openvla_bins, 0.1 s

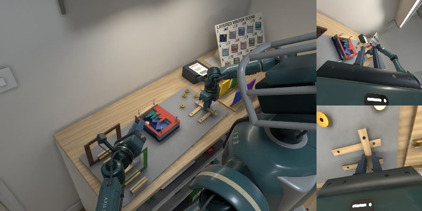R 253 10 1253, -3 73 69, 70 -47 53, 17. L -69 68 842, 28 -61 74, 69 -41 -60, 23. Base. Camera 1694, 3 -72 -69

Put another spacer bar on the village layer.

128 128 128 128 128 128 0 118 137 119 127 127 139 54 128 128 128
